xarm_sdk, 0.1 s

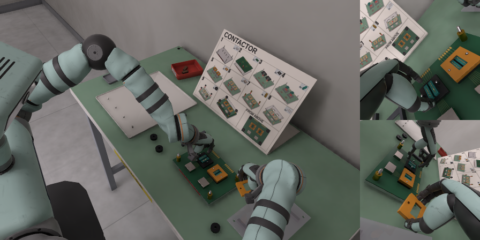R 603 -207 939, 0 0 -100, 25 97 0, 38, tips 13 14 104, 18 64 105, 3 64 105. L 575 -25 906, -1 0 -100, -100 -8 1, 24, tips 13 -15 105, 13 -65 105, 6 -37 57. Base. Camera 211 -488 1647, 36 61 -70, 86 -51 0
right.set_servo_cartesian([603.0, -207.0, 938.9, -179.9, 0.2, 165.4])
right.set_gripper_position(401)
right.move_thumb(12.7, 13.6, 104.3)
right.move_index(17.7, 64.0, 105.2)
right.move_middle(3.2, 64.4, 105.3)
left.set_servo_cartesian([575.2, -24.6, 905.8, 179.6, 0.1, -85.6])
left.set_gripper_position(250)
left.move_thumb(12.8, -14.6, 104.7)
left.move_index(12.5, -64.9, 105.3)
left.move_middle(5.6, -36.9, 57.3)
base.move(0.0, 0.0, 0.0)

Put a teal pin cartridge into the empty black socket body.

right.set_servo_cartesian([602.9, -207.1, 938.9, -179.9, 0.2, 165.4])
right.set_gripper_position(242)
right.move_thumb(14.6, 41.5, 96.4)
right.move_index(18.1, 45.4, 101.3)
right.move_middle(3.7, 54.1, 102.8)
left.set_servo_cartesian([574.7, -24.7, 909.2, 179.6, 0.1, -85.6])
left.set_gripper_position(251)
left.move_thumb(12.9, -14.6, 104.7)
left.move_index(12.6, -63.8, 105.3)
left.move_middle(5.6, -36.9, 62.3)
base.move(0.1, -0.1, 0.0)
